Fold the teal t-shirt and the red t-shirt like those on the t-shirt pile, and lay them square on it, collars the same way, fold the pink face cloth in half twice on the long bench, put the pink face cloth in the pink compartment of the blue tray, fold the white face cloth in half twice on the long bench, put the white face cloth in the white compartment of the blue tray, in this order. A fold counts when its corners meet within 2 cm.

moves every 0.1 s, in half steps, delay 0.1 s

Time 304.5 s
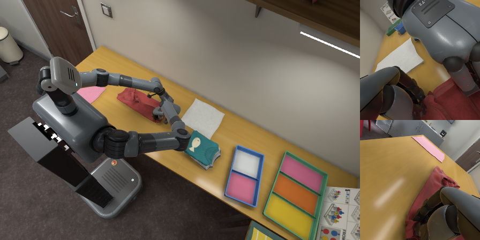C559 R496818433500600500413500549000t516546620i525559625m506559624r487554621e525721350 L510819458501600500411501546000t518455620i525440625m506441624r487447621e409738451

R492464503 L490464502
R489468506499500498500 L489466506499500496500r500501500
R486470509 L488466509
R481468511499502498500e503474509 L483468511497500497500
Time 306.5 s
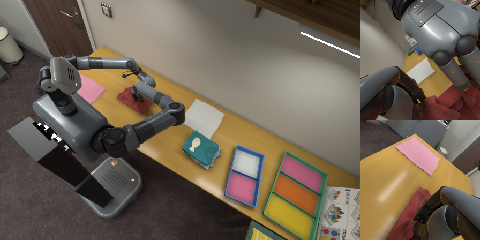C559 R461791453514599491416516551000t516546620i525559625m506559624r487553621e516703375 L476792477525596489415528545000t518455620i525440625m506442624r487448621e363732465

R445510529498502494500 L446510528495500491500
R445512529498502494500 L449514529495500491500
R447516530498502494500 L451518524495500491500
R452520531496502495500 L453518522495500491500
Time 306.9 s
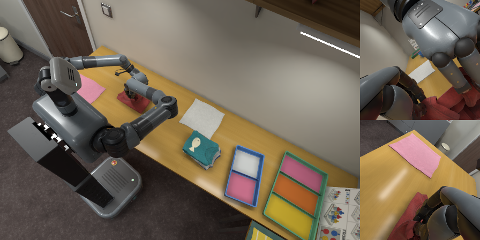C559 R449793459518598489417521552000t516546620i525559625m506559624r487553621e507706385 L465794482532594485417535543000t518455620i525439625m506441624r487448621e355735463

R453522528498502494500 L453520522495500491500
R452526526499502496500 L454524521495500491500
R453530524499500496500e443518531 L456528520495500491500e490510491
R457534522499500496500 L457534522495500493500
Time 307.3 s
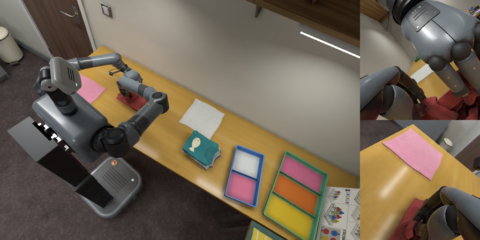C559 R439798465522597486419526553000t516546620i525559625m506559624r487553621e496710393 L455798487538591482419542542000t518455620i525439625m506441624r487448621e351738459

R460536523498502494500 L458538526495500493500
R463538522 L463540520495500493500
R469534520499500496500 L470536517498500494500
R477526513e459532504 L478530510499500496500
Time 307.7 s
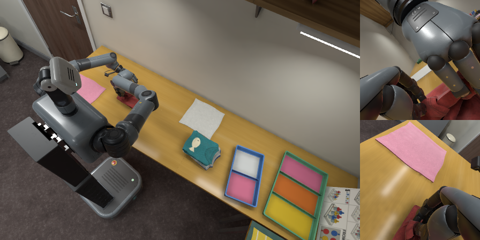C559 R430806470524596483420529553000t516546620i525559625m506558624r487553621e483716398 L446805492543588479422548540000t518455620i525439625m506441624r487448621e351741457

R483516506e476530498 L486520507
R494508502502502499500 L492510503
R498502501 L498502501500500500500
hold
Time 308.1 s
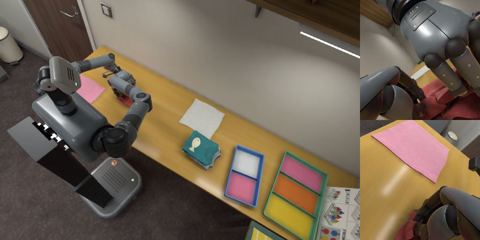C559 R427810472526595483421531553000t516546620i525559625m506558624r487553621e477721399 L442810494545587478423550539000t518455620i525439625m506441624r487448621e353743457

hold
R500500500 Lt503474486
R502500499501500502500t504517492i499484494m500492497r500502500 L502500499501500504500t502482492i498519493m500508497r500498500
R504500499501500504500t501497500i500497498m500501499r499509500 L504500499504500505500t500502500i500505497m500499499r499491500
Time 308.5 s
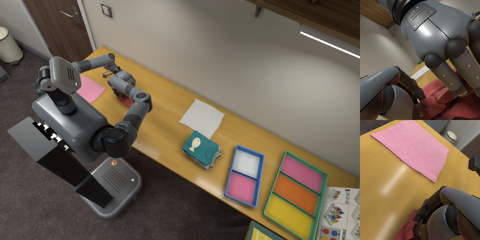C559 R427810472525595483421530554000t516546620i525559625m506559624r487553621e477721398 L442810494545587478423550539000t518455620i525439625m506441624r487447621e353743457

R505500496504500505500t501488503i500501500m500501500r499507500 L506500498505500507500t499510503i500501499m500499500r499492500
R507496495505500507500t500481504i501508500m500508500r499511500 L505496496504500511500t499518503i501494500m500493500r499491500
R507492495505500509500i500505501m500504501r500503500 L508492497507500514500t499514503i500495501m500497501r500497500
R509488495506500511500t500489501i501507500m500507500r499506500 L509490495511500517500t499511501i501492500m500493500r499493500
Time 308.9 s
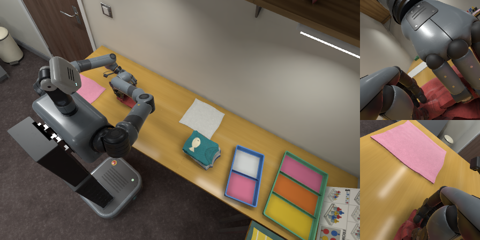C559 R427810471521597486420525554014t517532623i525563625m506563624r486563621e480722397 L443810493539590481420543541014t517468623i525437625m506437625r486438621e352742457

R511488494509500514500t500498500i500501500m500501500r500501500 L511486496512500521500t500502500i500499500m500499500r500498500
R513488495513500517500t500495500i501506500m500506500r499507500 L512486493512500526500t500505500i501494500m500494500r499493500
R511490496514500520500t500499500i500502500m500502500r500503500 L512488493515500529500t500501500i500499500m500498500r500498500
R511492496515500522500t500494500i501507500m500507500r499507500 L512490493518500532500t500506500i501494500m500493500r499493500e505460524
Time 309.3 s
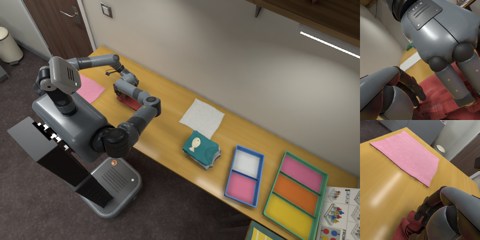C559 R429807471511599494418512556026t517525624i525568625m506568625r486568621e489722394 L445808493523597489414525544026t517475624i525432625m506432625r486432621e350737460

R510492498515500524500t500499500i500502500m500502500r500501500 L511492494516500532500t500501500i500499500m500499500r500499500
R510494498516500526500t500494500i501506500m500506500r499506500 L510492492516500532500t500506500i501494500m500494500r499494500
R511496500516500526500t500498500i500501500m500501500r500501500 L510494492516500532500t500501500i500499500m500499500r500499500
R510496498515500522500t500493500i501506500m500506500r499507500 L509494495517500528500t500506500i501494500m500494500r499494500
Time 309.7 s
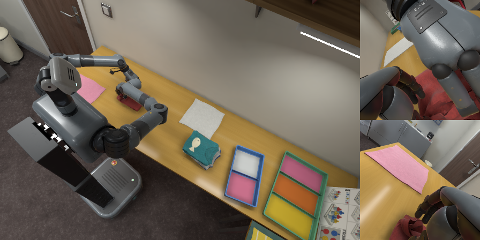C559 R431806471492600505418491556036t517521624i526573625m506573625r485573621e497726387 L446807492499600501411498546035t517479624i526427625m506427625r485427621e353729465

R508498499513500519500t500498500i500501500m500501500r500501500 L507496495513500525500t500501500i500499500m500499500r500499500
R506500500509500514500t500493500i501506500m500506500r499506500 L503500497509500518500t500507500i501494500m500494500r499494500
R504506501505500509500t500493500i501507500m500507500r499507500 L504504499507502512500t500508500i501492500m500492500r499492500
R501512502504500505500e497508497 L501510502m500493500
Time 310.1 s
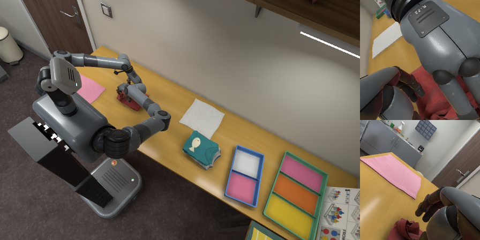C559 R432805471480597514420476554046t517515624i526578625m506578625r485578621e501732380 L447806491482598510413480545045t517484624i526423625m506422625r485422621e358727467

R496516501e492506503 L498516501
R494518502 L496520501i500499500r500499500
R494520502 L496522501
R494516502 L494518502
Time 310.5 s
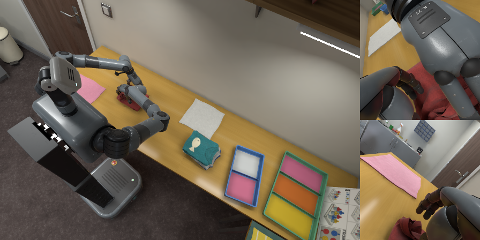C559 R431809472479597515420474554055t516511624i527583625m506583625r484583621e500734380 L446810492481598511414478545056t516489624i527417625m506417625r484417621e360728467

R494512502 L494512502
R495510504 L494508502
R491506503 L492506503
R489502506 L489504506
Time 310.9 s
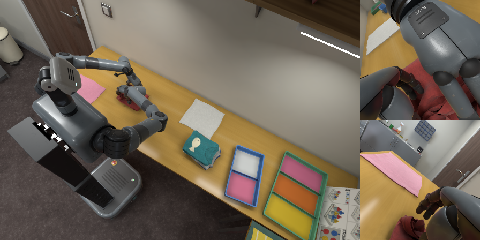C559 R430812472479597515420474554056t516511624i527583625m506583625r484583621e497736381 L445813492481598511414478545056t516489624i527417625m506417625r484417621e359729466

R490500508 L486500507
R488498509 L483498506
R486498507 L483496506
R486496507 L486496507
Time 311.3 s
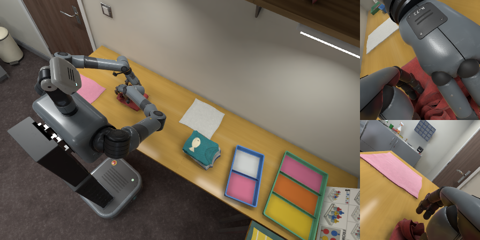C559 R428812474479597515420474554056t516511624i527583625m506583625r484583621e495736382 L442813494481598511414478545056t516489624i527417625m506417625r484417621e358729466

R486494509 L488494507
R486492509 L488490507
R488490507 L488490507
R488490507 L488490507
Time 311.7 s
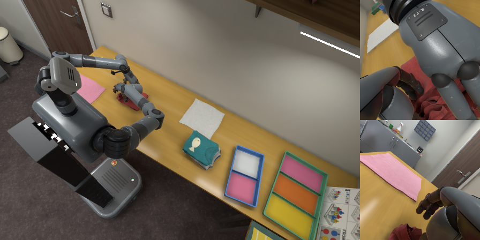C559 R425810476479597515420474554056t516511624i527583625m506583625r484583621e492736384 L439811495481598511413478545056t516489624i527417625m506417625r484417621e355728466

R486490507 L489490504
R486490507 L486492507
R483492506 L484496510
R479496508 L481500511
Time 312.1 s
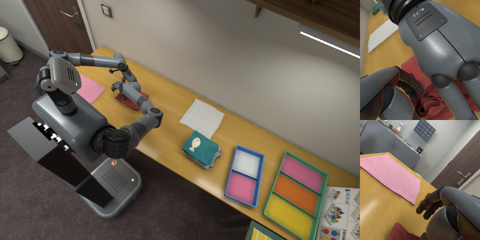C559 R422808477479597515420474554056t516511624i527583625m506583625r484583621e491735386 L436809497481598511413478545056t516489624i527417625m506417625r484417621e353726466

R477500508 L479502512
R476502511 L477504513e489490500
R477506513 L476504515
R476508515 L476508515
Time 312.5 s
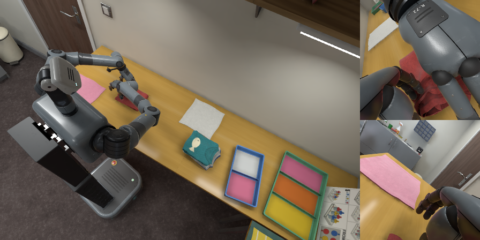C559 R417809479479597515420474554056t516511624i527583625m506583625r484583621e487735388 L432810500481598511413478545056t516489624i527417625m506417625r484417621e351725466

R476510515 L475512513
R477508513 L477510513
R481506511 L479504512
R484496510 L482494509
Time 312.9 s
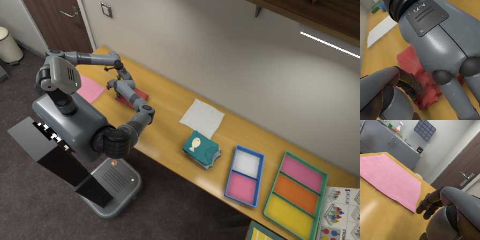C559 R412811482479597515420474554056t516511624i527583625m506583625r484583621e480737390 L427812503481598511413478545056t516489624i527417625m506417625r484417621e350725465

R488486507e493486511 L487484505
R491478505 L491474503
R493470505 L493468505
R496462501 L495462504
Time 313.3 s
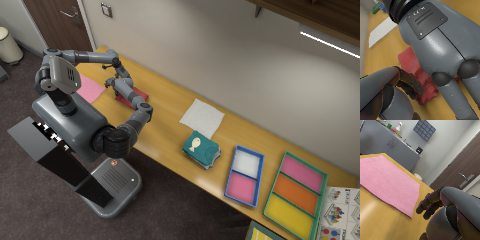C559 R409807484479597515420474554056t516511624i527583625m506583625r484583621e478735392 L424808504481598511413478545056t516489624i527417625m506417625r484417621e347723465

R500456500 L496458499
R499458498 L496460501
R499466498 L498468501
R499482498 L500482500
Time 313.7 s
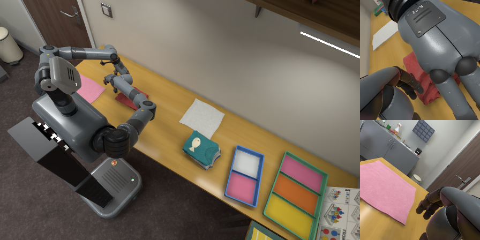C559 R409799484479597515420474554056t516511624i527583625m506583625r484583621e482730393 L423800504481598511414478545056t516489624i527417625m506417625r484417621e344718465

R500494500 L500494500
hold
hold
R508500493
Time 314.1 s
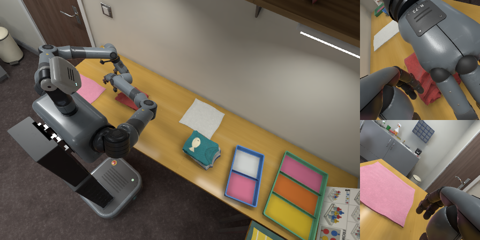C559 R409797484479597515420474554056t516511624i527583625m506583625r484583621e483729393 L423798505481598511414478545056t516489624i527417625m506417625r484417621e344717465

R519500487497500499500r500499500
R534500477496498495500e535486491
R548498469495498493500i500499500m500499500e548480487
R562498460495498493500t500501500e559480476
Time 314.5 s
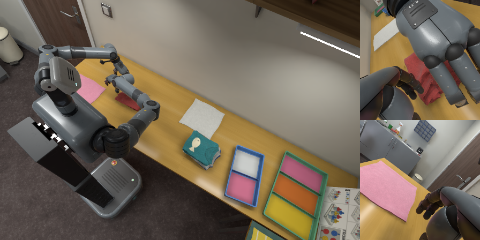C559 R414797481481597513419477554056t516510624i527583625m506583625r484583621e487728392 L423798504481598511414478545056t516489624i527417625m506417625r484417621e344718465

R572498452495498491500
R580500445492498490500
R586500443492496490500r500499500
R591502445491496488500e559474457
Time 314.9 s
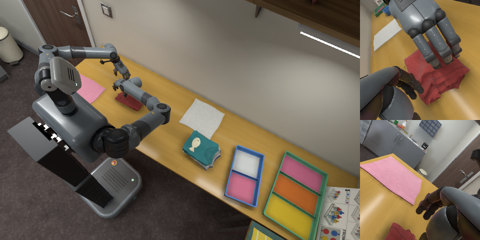C559 R430797470487599509417485554054t516511624i527582625m506582625r484583621e501723385 L423798505481598511414478545056t516489624i527417625m506417625r484417621e344718465

R590502448491498488500e553472457
R583502453492498490500t500504500i500498500m500499500e544478458
R575502455492496490500t500501500i500499500e538482458
R566502459493496492500e532482465
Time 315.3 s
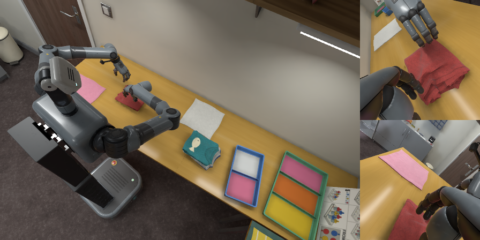C559 R449797459495600504415494553052t517513624i527581625m506582625r484582621e513718375 L423798505481598511414478545056t516489624i527417625m506417625r484417621e344717465

R558502462495498493500e527482469
R543500473496500495500
R529498485497500497500
R514500493
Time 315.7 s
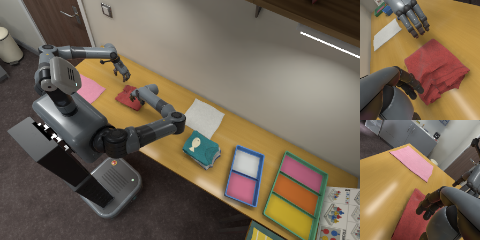C559 R460797452499600501415499552052t516513624i527581625m506581625r484582621e519715368 L423798504481598511414478545056t516489624i527417625m506417625r484417621e344717465

hold
R500500500
hold
L502498499
R498500501 L511500494
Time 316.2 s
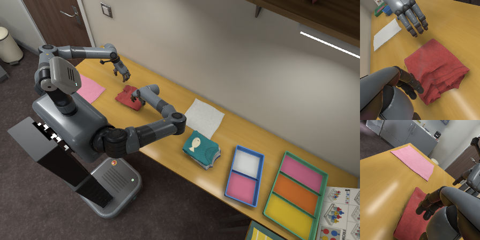C559 R461797452500600500414500552052t516513624i527581625m506581625r484582621e519715367 L423798505481598511414478545056t516489624i527417625m506417625r484417621e344717465

R496500501 L522500490499500498500m500501500r500501500
R494500502499498498500 L539502484499502496500i500501500
R491502505 L556500477498502494500i500500499
R488504507 L569502466495502493500t501496500i500502500m500501500e532514507
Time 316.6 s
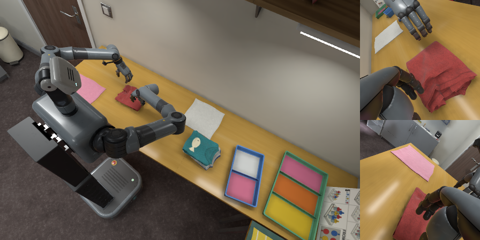C559 R460797452500600500414500551052t516513624i527581625m506581625r484582621e519715368 L429799502483598510413480546055t516489624i527417625m506418625r484417621e346719466

R486504507 L577502459495504493500t500499500i500501500r500501500e537512508
R486504507 L582502457495504491500t500496499i500503500m500502499
R484504508500498500500 L584504456497504491500t500500499i500501500m500501500
R484504508 L582506457497502491500t500501500
